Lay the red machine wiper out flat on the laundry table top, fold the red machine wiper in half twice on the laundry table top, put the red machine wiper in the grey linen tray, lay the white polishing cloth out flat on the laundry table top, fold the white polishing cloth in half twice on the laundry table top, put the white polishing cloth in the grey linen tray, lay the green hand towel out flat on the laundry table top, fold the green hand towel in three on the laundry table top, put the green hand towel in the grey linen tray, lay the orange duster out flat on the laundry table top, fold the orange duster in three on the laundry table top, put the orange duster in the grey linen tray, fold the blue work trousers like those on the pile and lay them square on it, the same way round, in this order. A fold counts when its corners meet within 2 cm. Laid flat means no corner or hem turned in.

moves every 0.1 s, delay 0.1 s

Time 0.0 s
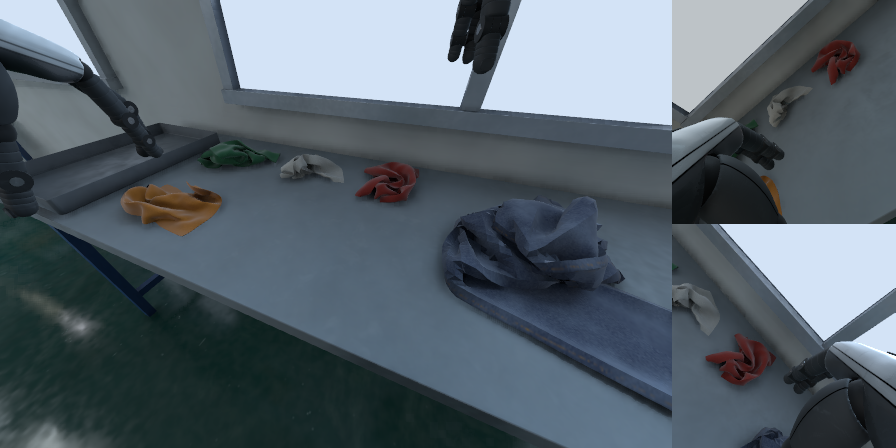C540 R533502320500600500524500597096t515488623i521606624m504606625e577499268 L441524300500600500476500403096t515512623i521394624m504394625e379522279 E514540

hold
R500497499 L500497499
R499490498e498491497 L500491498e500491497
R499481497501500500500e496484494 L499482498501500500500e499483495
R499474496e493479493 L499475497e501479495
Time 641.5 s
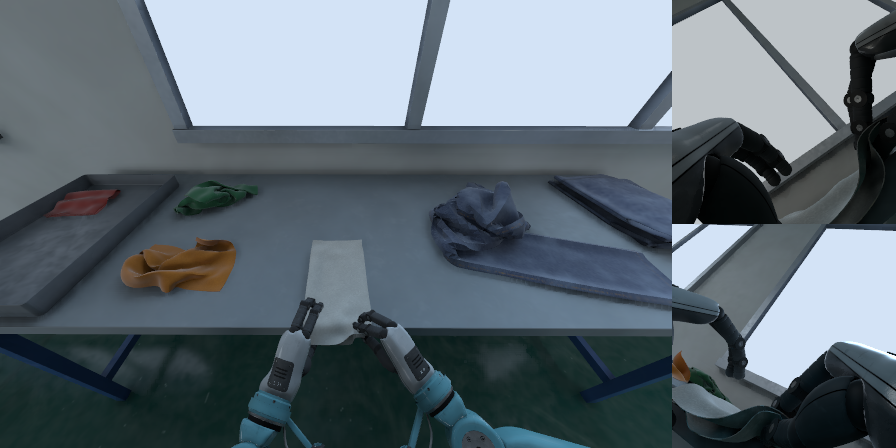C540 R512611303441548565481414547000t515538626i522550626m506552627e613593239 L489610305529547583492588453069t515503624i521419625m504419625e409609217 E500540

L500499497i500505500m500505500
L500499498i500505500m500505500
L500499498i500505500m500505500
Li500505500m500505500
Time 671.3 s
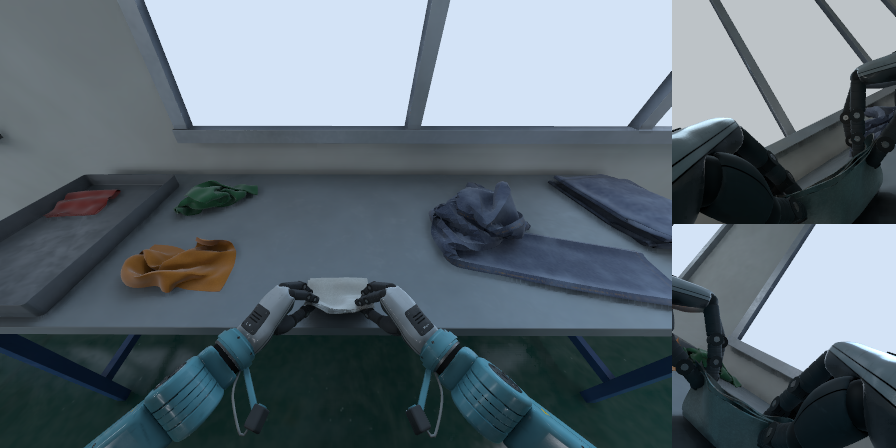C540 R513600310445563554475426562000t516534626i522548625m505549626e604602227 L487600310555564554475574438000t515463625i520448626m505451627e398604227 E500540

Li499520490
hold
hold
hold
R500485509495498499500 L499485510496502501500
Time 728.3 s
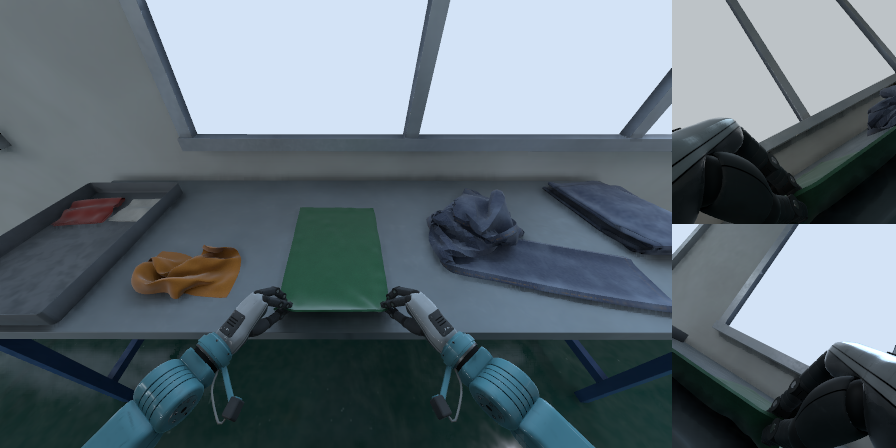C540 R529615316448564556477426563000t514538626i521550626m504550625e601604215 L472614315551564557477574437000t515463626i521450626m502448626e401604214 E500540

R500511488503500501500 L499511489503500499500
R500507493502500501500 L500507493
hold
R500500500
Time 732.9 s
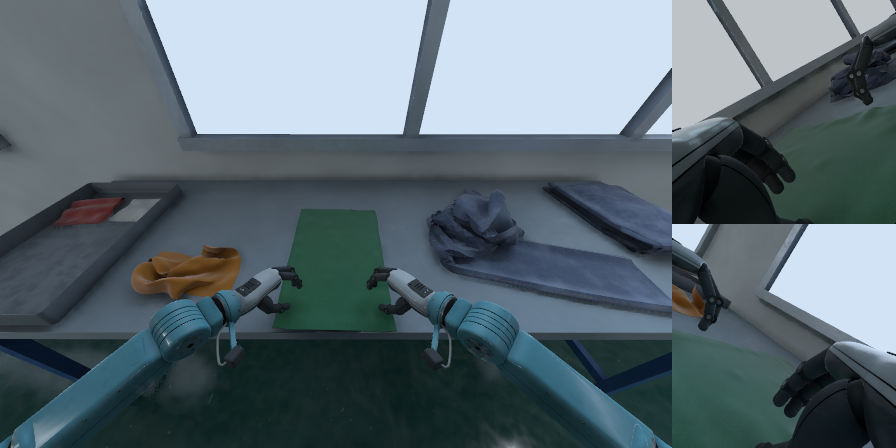C540 R524616323456585530459451577037t515521624i521573625m504573625e606599240 L473616324544585531459549423037t515479624i521427625m504428625e393599239 E500540

R500504494 L500504493
R500502488 L500503487t500500501
R500501485 L500502483t500502501
R500502485t500497501 L500501483
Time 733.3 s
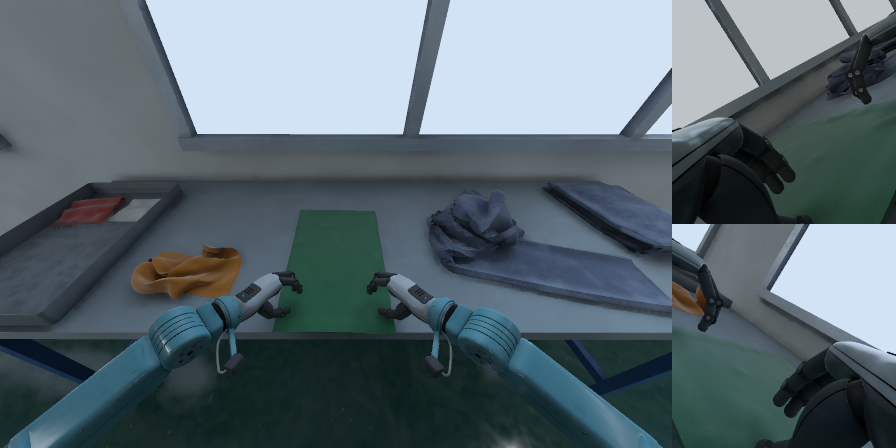C540 R524617320456584530459451577034t515524624i521573625m504573625e606600236 L473617320543585530459548423033t516476624i521427625m504428625e392599235 E500540

R500502490t500496501 L500501489t499505501
R501500496500500500500t500492501i500502501m500503500 L500501495501500499500t499508501i500497500m500497500
R502495498504500503500t500491501 L499496497504500497500t499509501
R502490497508500506500t500491501i500502500 L498491496508500494500t499509501
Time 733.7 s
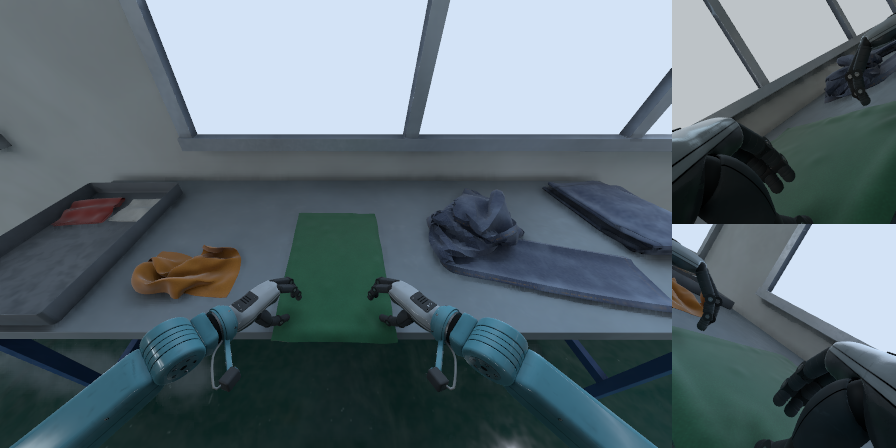C540 R524617317456584531459450577037t516522624i521574625m504574625e607600234 L473617317544584531459550424036t515477624i521426625m504426625e392599233 E500540

R502487495510500507500t499490500i500503500m500503500 L497487495511500492500t500511500i500497500m500497500
R503487493511500508500t500496500i500502500m500501500 L497487493511500492500t500505500i500498500m500498500
R504491481513502508500t500497499i500506500m500506500 L497492481512498492500t501504499i500494500m500494500
R504495466514504508500t500501500i500503500m500503500 L496496468514496492500t500499499i500497500m500497500
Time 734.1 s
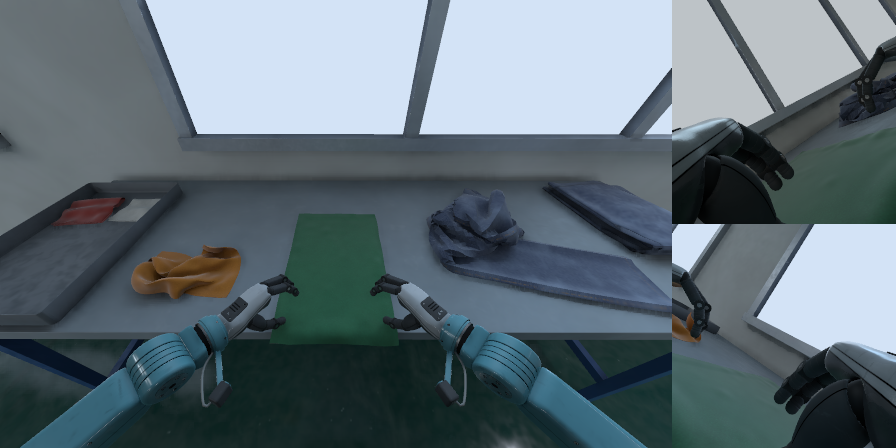C540 R525611315447573543466435568049t515513625i521577626m504577625e608599227 L472612315552574543465565432050t515488625i521423625m504423625e391598226 E500540

R504497457515505508500t500495500i500508500m500508500 L494497458515495492500t500504500i500493500m500492500
R504500459515505507500t500499500i500503500m500502500 L494499459515495493500t500501500i500497500m500497500
R503510474512505505500t500494500i500507500m500507500 L496509474512495495500t500506500i500493500m500493500
R502520489509504503500t500498500i500502500m500502500 L498519489509496497500t500502500i500498500m500499500
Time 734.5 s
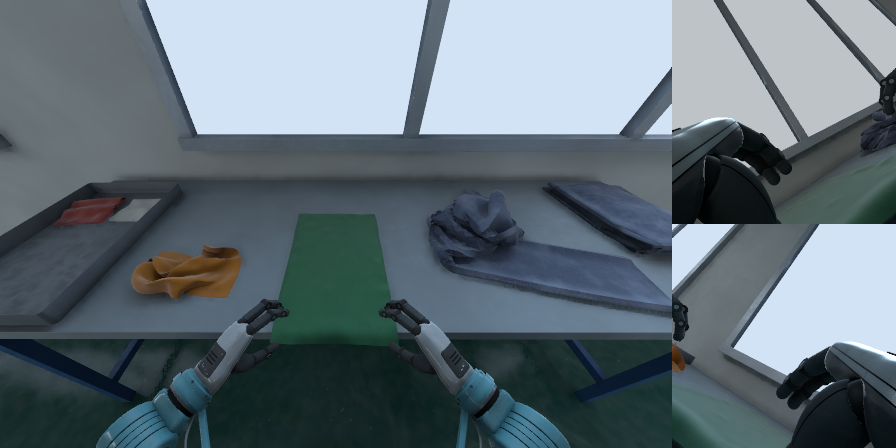C540 R527610299444557560478419555058t515510625i521583626m504583625e603598202 L470611299556557560477581445058t515490624i521416625m504416625e395597202 E500540

R500525497507503502500t500493500i500506500m500507500 L500525497507497498500t500507500i500494500m500494500
R499524498506503502500 L501524498506497498500
R499515498 L501514498504498499500
Rm500501500 L500505500
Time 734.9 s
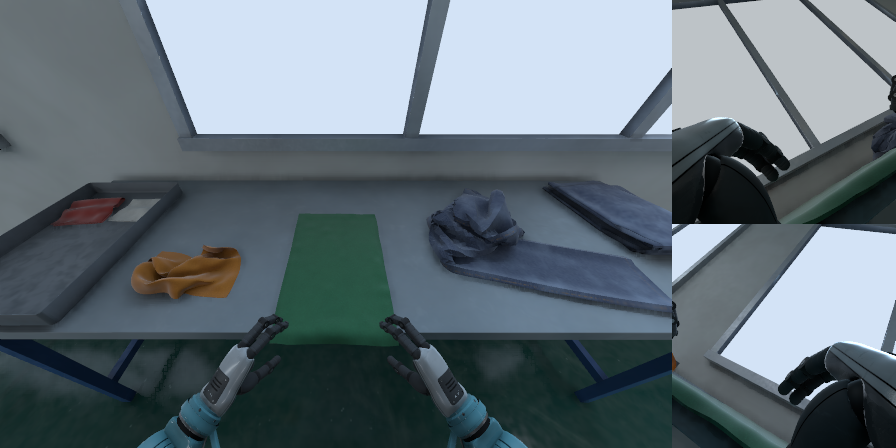C540 R527620298445548569483413547072t515503625i521590626m504591625e595600196 L470620298554548569483587453072t515497624i522410625m504410625e402599196 E500540

R500501500500500500500
hold
hold
R500500510 L501501509
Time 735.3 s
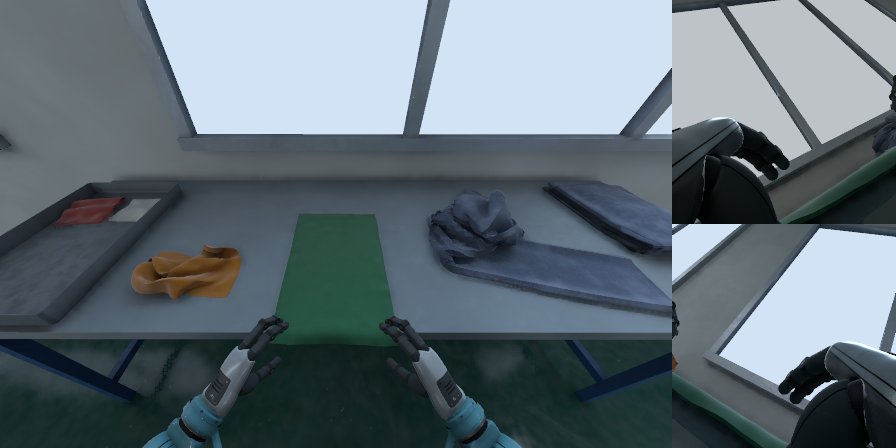C540 R527620298445548569483413547073t515503625i521590626m504591625e595600196 L470620298554548569483587453072t515497624i522410625m504410625e402599196 E500540

R500501519t500502500i500499500m500498500 L501501517t500499500i500501500
R500501520t500504500m500499500 L501502518t500495500i499504500m500502500
R501502514t500501500m500498500 L500502513t500497500i500503500
R501501510t500502500i500499500 L499502510t500496500i500503500
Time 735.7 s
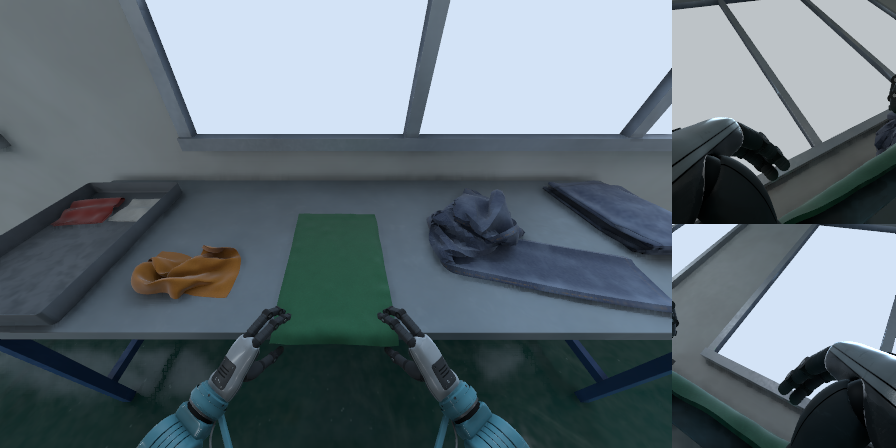C540 R527620305445548569483413547069t515505625i521589626m504589625e595603202 L471621304554548569482587453067t515494624i521413625m504411625e403602202 E500540

R501501509t500510500i500494500m500496500 L499501510t501491500i500507500m500504500
R501500505t500504500i500496500m500495500 L499499506t500495500i500505500m500505500
R501497500t500505500i500495500m500493500 L499497500t500496500i500505500m500507500
R501494498t500503500i500496500 L499494497t500496500i500505500
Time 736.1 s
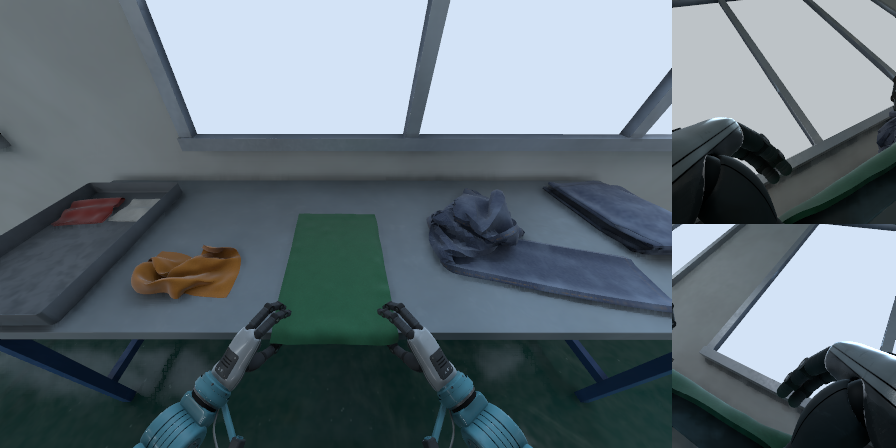C540 R527620307445548569483413547059t515511625i521585626m504585625e595604204 L470620307554548569482587453057t515488624i521418625m504415625e403603204 E500540

R501492498t500506500i500493500m500493500 L499493497t500494500i500505500m500507500
R502493498t500510500i500489500 L498493497i500505500
R501494498t500510500i500488500m500493500 L499494497t500495500i500507500m500507500
R501497498t500510500i500492500m500490500 L499497497t500491500i500510500m500510500
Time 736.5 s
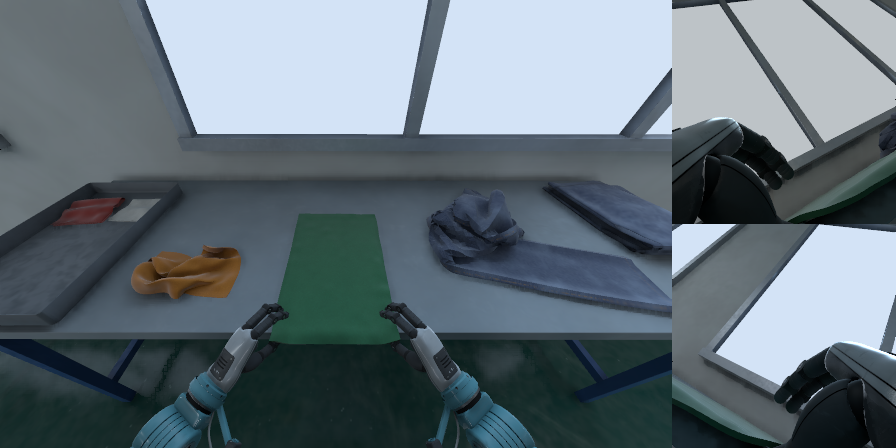C540 R528617306445548569483413547040t515520625i521573626m504576625e596603203 L470617305554548569482587453043t515482624i521425625m504424625e402602202 E500540

R501500499t500505500i500494500m500488500 Lt500496500i500502500m500502500
R501502499t500505500i500494500m500492500 L500501499t501487497i500508498m500504498
R501503499t499507500i500494500m500494500 L500503499t500498500i500504500m500504500
R501504499t499511500i500493500m500494500 L499504499t499495501i500509501m500510501
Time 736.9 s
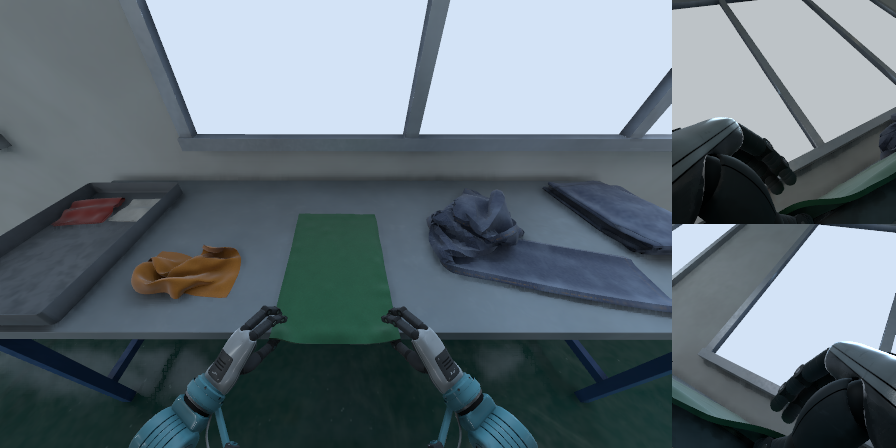C540 R529618305445548569483413547024t516526625i521565626m504565626e596603202 L469618305554548569482587453025t516472623i521434624m504431624e402601202 E500540

R501504499t499507500i500494500m500494500 L499504499t499500501i500502501m500503501
R501504500t499508499i500493500m500494500 L500504498t499497500i500505500m500505500
R500503500t499509499i500493500m500494500 L500503498t500495500i500506500m500506500
R500502501i500493500m500494500
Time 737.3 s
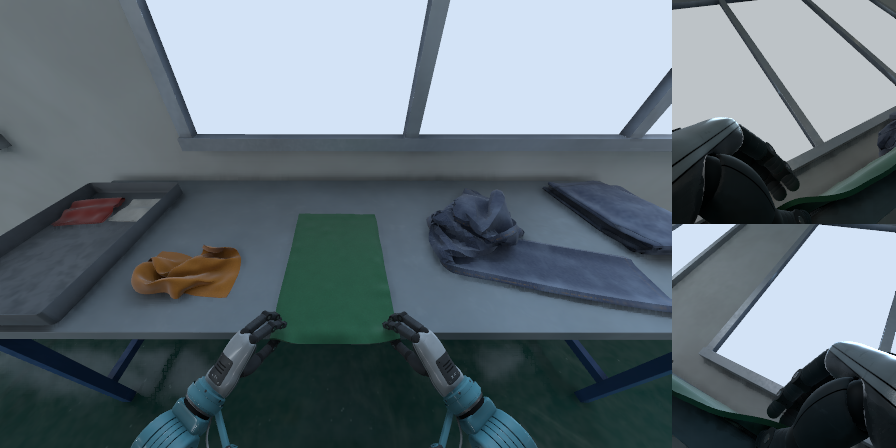C540 R529619305445548568483414547009t517533625i521557626m504557626e596602202 L469619304554548569482587453016t515470624i521440626m504438626e402601202 E500540

Rt498508499i500493499m500494499 Lt500496500i500506500m500506500
Rt498509499i500492499m500494500 Lt500495500i500506500m500506500
R499499503500500500500t498510499m500494500 L500500501499500500500t500495500i500506500m500506500
R500494506495497499500t498511499m500495500 L499495504494503501500t500495500i500507499m500506499
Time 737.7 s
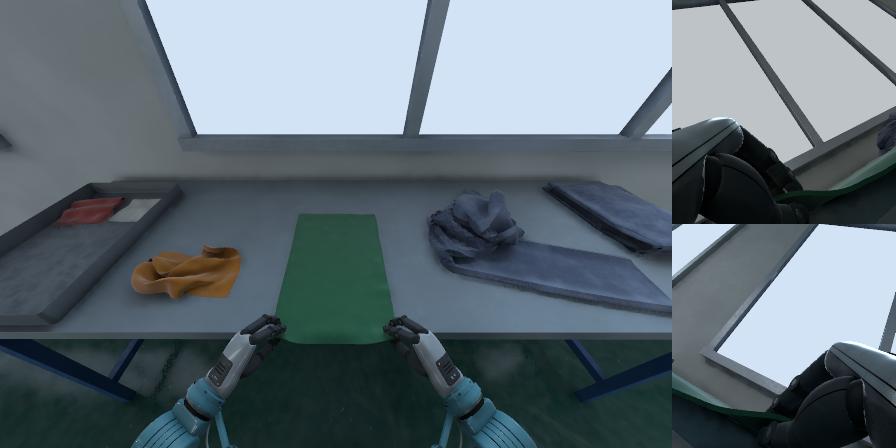C540 R529619304445549568483414548001t517535627i521552626m504550626e596602202 L469619304554549569482586453003t515465625i521447626m504446626e402601202 E500540

R500489510489494498500t499513496i499493497m500497498 L499489508489506502500t500495500i500507498m500506499
R501485512487493497500t500526491i498486495m500494497 L499486510486507502500t500493499m500506499
R501484512487492497500t499524493i499491496m500496498 L500486510485508502500t500493498i499506498m500502499
R500486509486492497500t500523493 L500486509486508503500t502481493i498514494m501505497
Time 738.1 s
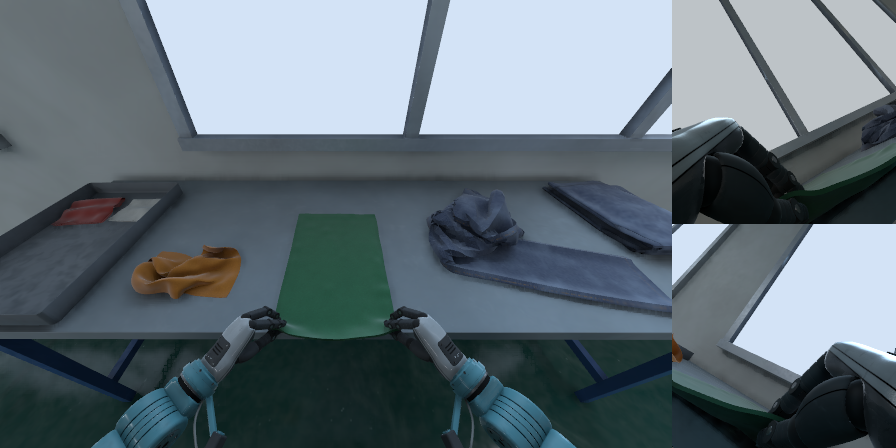C540 R529615307442560556476422558000t516534627i520549625m504546624e604599208 L469615306558560555476578441000t515464626i522449626m504450626e394598208 E500540

R501487507486493498500t500523493i500489496 L499487508487507503500t503471488i497521491m501509495
R501492505491496499500t500524493m501496499 L499492504491504502500t503467485i496522489m501510494
R501497502497498499500t500525492i498487495m501496498 Lm501509495
Rt500526492m501495498
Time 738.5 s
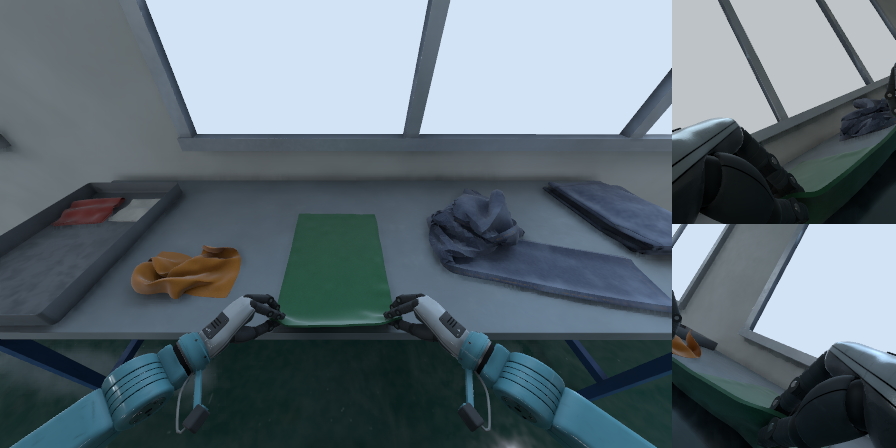C540 R529612309440569541469433568000t516536627i522550626m504546625e615592221 L469612308560569540469566432000t515464625i522450626m505451625e384591220 E500540

R500500499t500524492i499488495m501496498
hold
hold
hold
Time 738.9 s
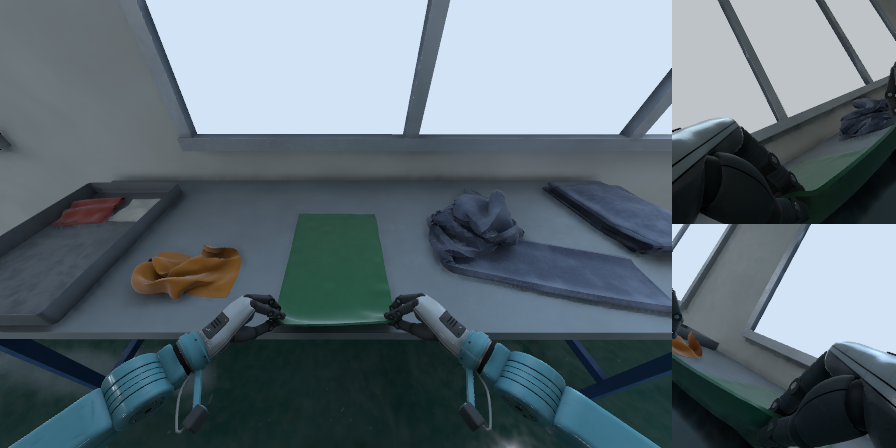C540 R529612309440569540468433567000t517535627i522549625m505546625e616592222 L469612308560569541469567432000t516464625i522450626m507451625e383591220 E500540

R500494505493498500500 L501495506493502500500
R500489511485497498500 L501489511485504501500
R501487514482496497500t500527491i497489495m500495497 L500487514482504503500
R502488513482496497500t500530490i497487494 L499488513482504503500
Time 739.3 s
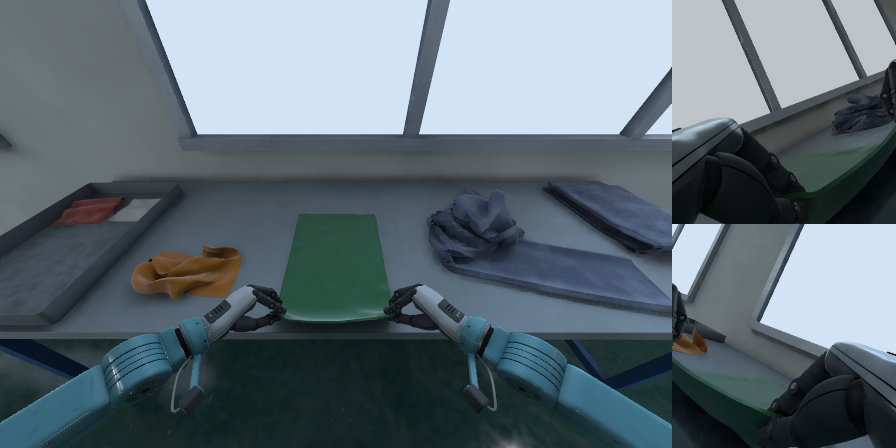C540 R529609312440575529465443575000t517535627i522549625m505546625e619588229 L469609311560575529466557425000t516464625i522450626m507451625e380588227 E500540

R502488513482496498500t501533488i497485493m500494496 L499488512482504503500
R502488514482496498500t502535487i499483492m500493496 L499489513482504503500m498509495
R501489515483498498500t503538485i499480491m500492496 L499489514483502502500
R501490515484501498500t502538484i497479490m500491495 L499489515484499501500
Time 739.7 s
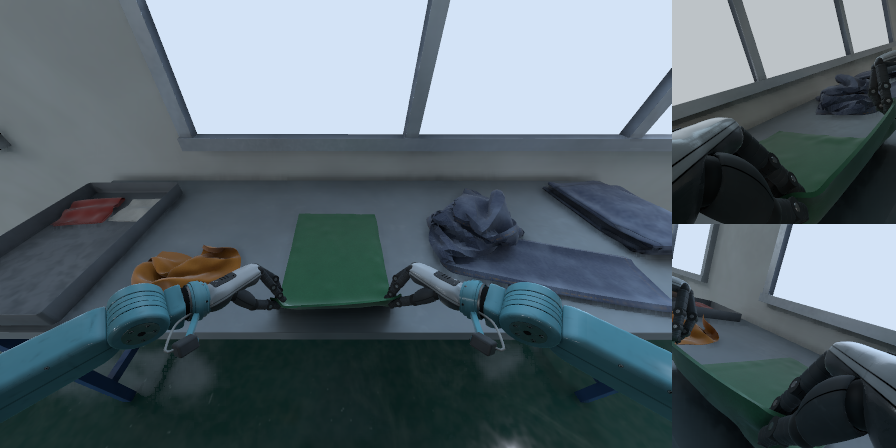C540 R530604316442581505460465585000t516536627i521550626m504546625e623578245 L469605315558582505459534415000t515464625i522450626m504451625e376578244 E500540

R500491516485502498500t502535486i497481491m501492496 L500490515485498501500
R499491516485502499500t502538484i497480490m501492495 L500491516485498502500
R500491516485502499500t502540483i496479489m499491494 L499492517485498502500
R501491516485503499500t502536485i497480490m501492495 L499491517486497501500
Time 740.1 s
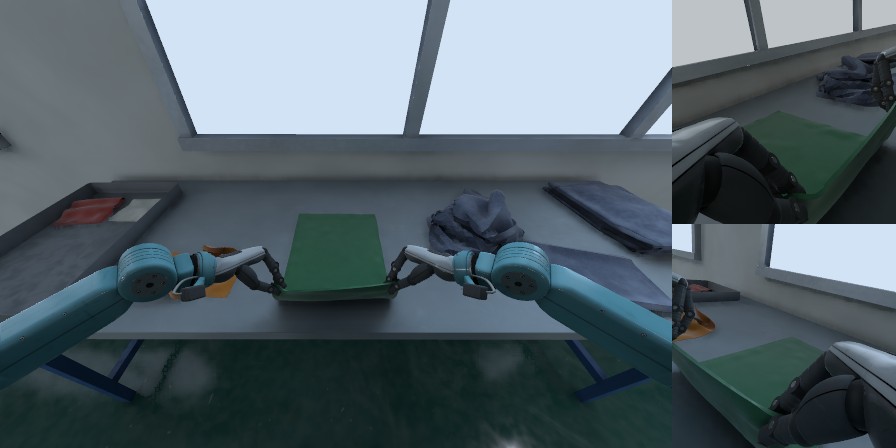C540 R530600323444581486462489592000t516537627i522550626m503545624e619576258 L469600322556582486462510408000t515464625i522450625m503452624e381576257 E500540

R501493517486504499500t501528490i498484493m502496498 L500493517486496500500
R501495518487506500500t500523493i498487495m500496498 L500496518486494500500
R501497518487508500500 L500498518487493500500
R501497518487508501500 L500498518487492500500
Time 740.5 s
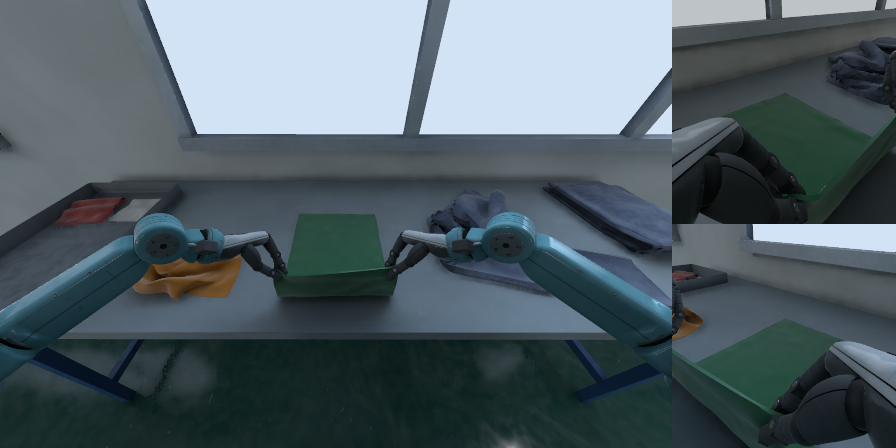C540 R530598330442578475469508595000t517537627i522551626m504546625e614575267 L469598329558578474469492405000t514464625i522451625m503452624e386576266 E500540

R500497519487508501500 L500497519487492499500
R500498519487508501500 L500498520487492499500
R501501519487508501500 L500501519488491499500
R502504519488509501500 L500504519488491499500
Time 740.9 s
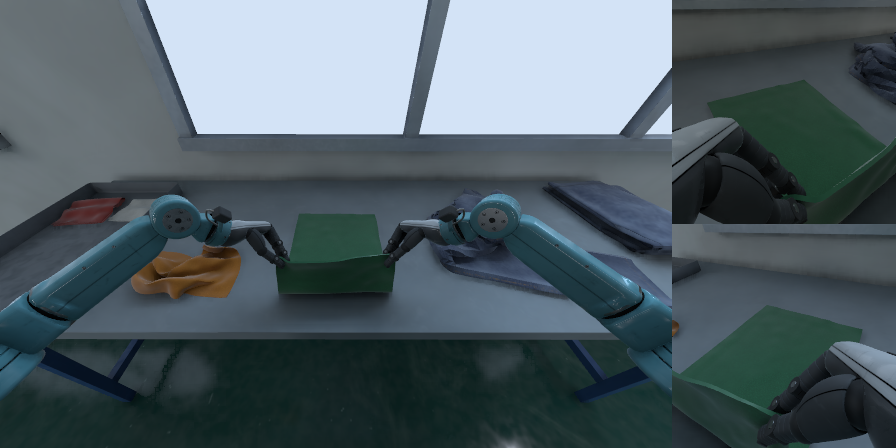C540 R530597336438572468478524595000t517537627i523551626m504546625e610575272 L469597336562572468478476405000t514464625i522451625m503452624e390575271 E500540

R502506519489510501500 L499505519489490499500
R501506519489510501500 L499506519489490499500
R501506519489510501500 L499505518489490499500
R501506519489510501500 L499506518489490499500
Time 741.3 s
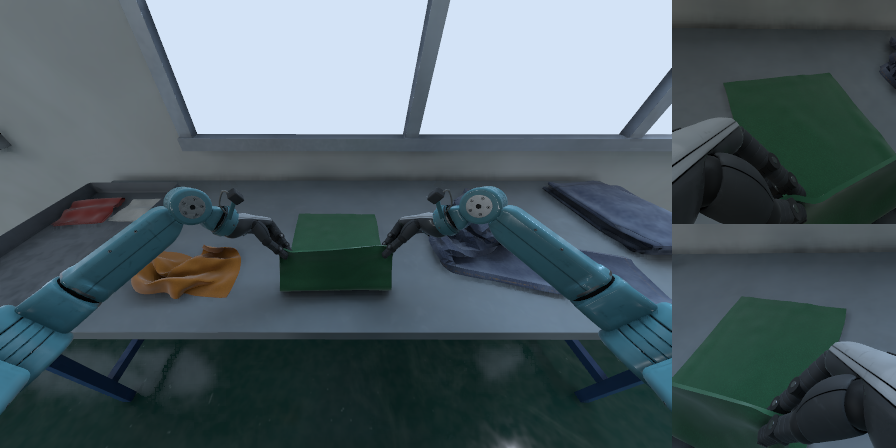C540 R530599344432565465491540591000t517537627i523551626m504546625e604574278 L469599344568565465491460409000t514464625i522451625m503452624e395575277 E500540

R501509517490510502500 L499509517490490498500
R500511515491510502500 L499512516491490498500
R501514515492509502500 L500513515492491498500
R501514515492509502500 L500513515492491498500
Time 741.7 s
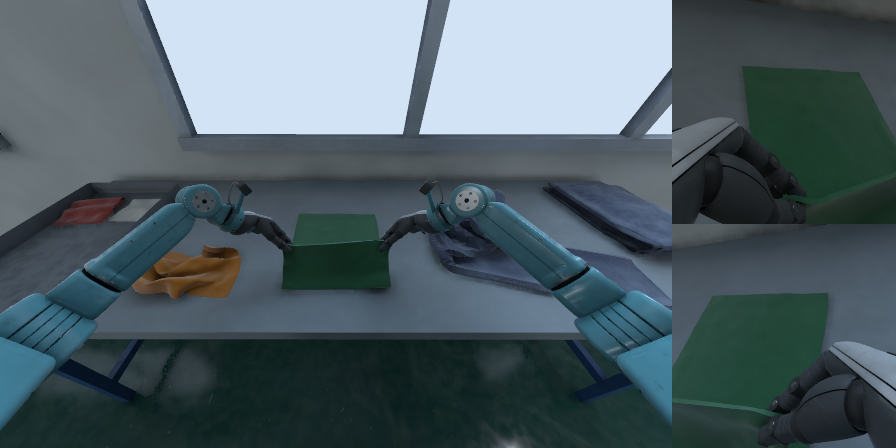C540 R530603351426557466502553585000t517537627i523551626m504546625e599574282 L469603351574557466502447415000t513464625i522451625m503452624e401575281 E500540

R501514515492510502500 L500514514492491498500
R501513514492510502500 L499514514492490498500
R501513513493508502500 L499513513493492498500
R501513512493506502500 L500513512493493498500
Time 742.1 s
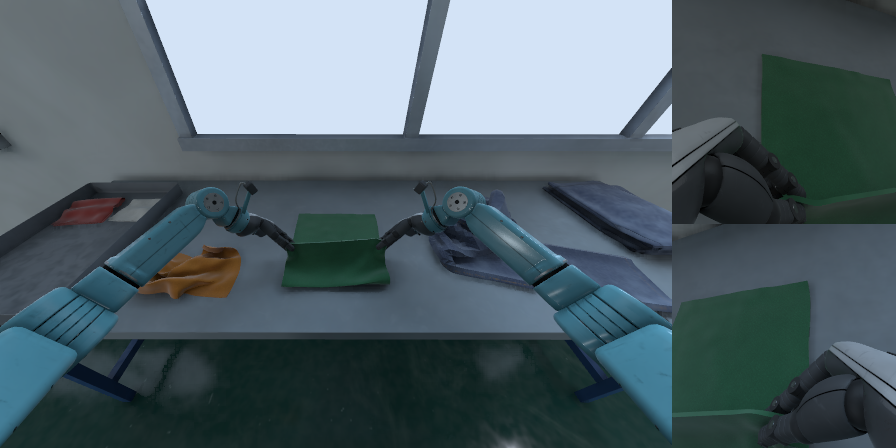C540 R530609358419550470511564576000t516537627i523551626m504546625e592575285 L469609358581550470511436424000t513464625i522451625m503452624e407576285 E500540

R501513511493506502500 L499513512493494498500
R500513510494506502500 L499513511493495498500
R501510508494505502500 L500510508494495498500
R501507507494504502500 L500508506495496498500
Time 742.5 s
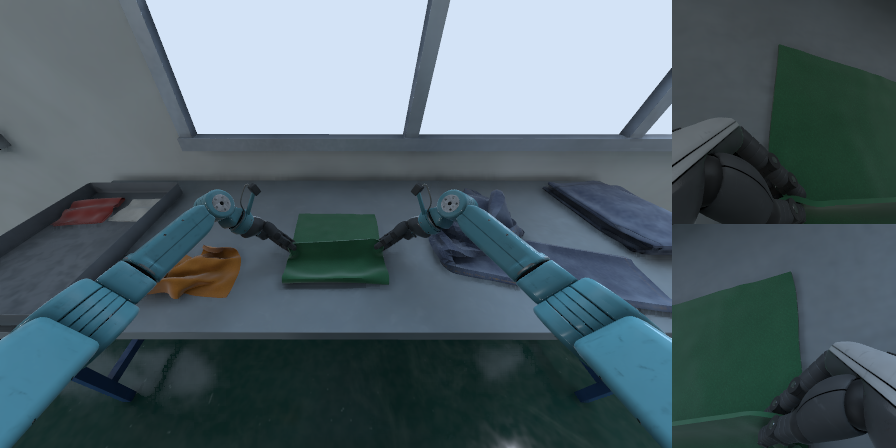C540 R530614362416545471514571569000t516536627i523551626m504546625e588575288 L469613362584545471514429431000t513464625i522451625m503452624e412575287 E500540

R500506506495503502500 L500507506495496498500
R500507505495503502500 L500507505495497498500
L501504503497498499500
R501501501499501500500 L500501501
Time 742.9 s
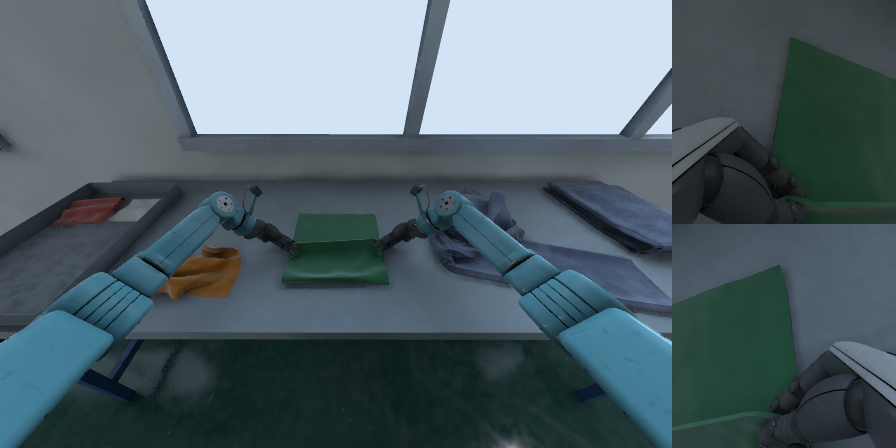C540 R530616364413540472515577563000t516536627i523551626m504546625e583574290 L469616364587540472515424437000t513463625i522451625m503452624e416574289 E500540

hold
R500500500
hold
hold
R500501500497502501500 L499501503497498499500
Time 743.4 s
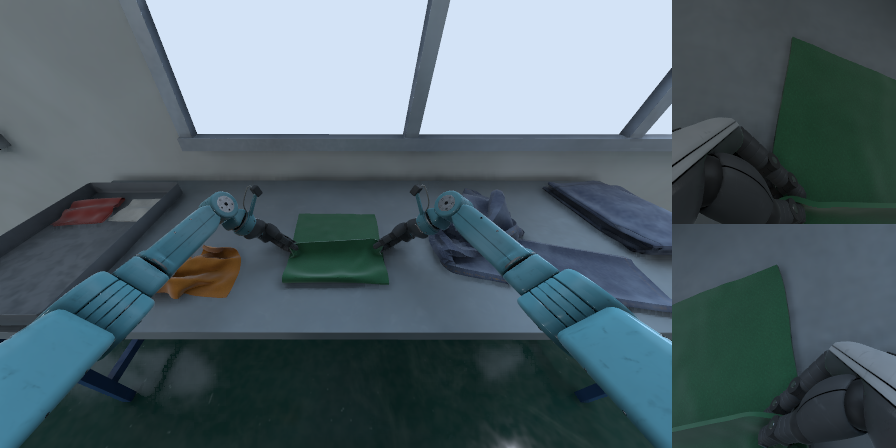C540 R530616365413540472516577562000t516536627i523551626m504546625e583574290 L469616364587541472516424437000t513463625i522451625m503452624e417574290 E500540

R500501501494504502500 L499501505494496498500
R500501502493505502500 L499501506493495498500
R501501501494504502500 L499501506493496499500
R501501500496503501500 L499501504496497499500t505471487i497518491m502507496
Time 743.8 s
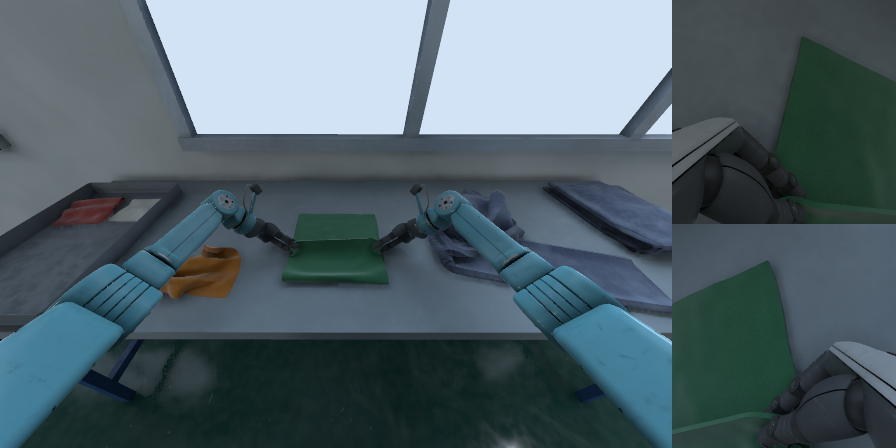C540 R530616365410536474517582555000t516536627i523551626m504546625e581573292 L469616366590536474517418446000t513463625i522452625m503452624e421571293 E500540

L500501501t506469486i496519490
L499501500500500500500t506468486i497520490m501508496
hold
hold
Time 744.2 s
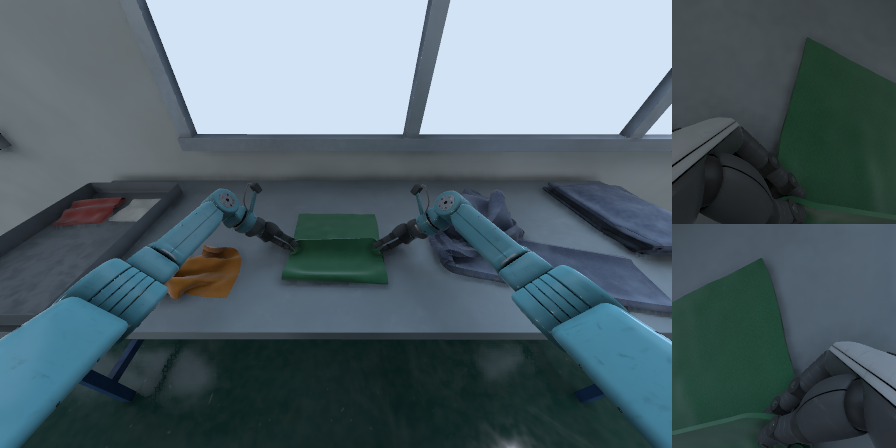C540 R530616365410535474517583553000t516536627i523551626m504546625e581573292 L469616367590535475517417447000t512464625i521452625m502452624e422571293 E500540

Li497520490
hold
R500499500t500522493i497489495m501497498 L500501499t506470487i498517491m503506496
R500498499t500513496i498497499m500503500 L500499497t505482493i499505497m502500498
R500497498t499508497i499499499m500504500 L500497496t503494498i500494501m501496500
